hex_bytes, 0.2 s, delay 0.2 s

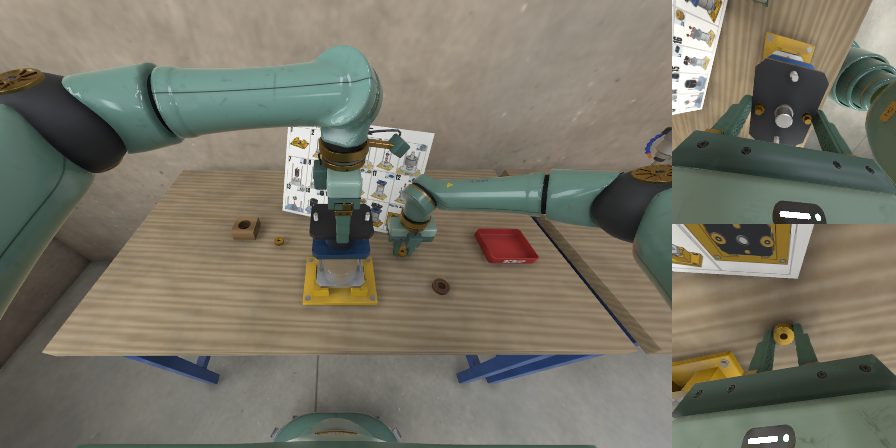R 190 529 370, 0 100 -1, 100 0 -1, 27. L 11 302 288, 0 100 -1, 1 -1 -100, 84. Base. Head 0 48. Camera 546, 0 74 67, 100 0 0

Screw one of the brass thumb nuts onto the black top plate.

7F97F5609801804772FFF8018027EE800800800040800800800800800
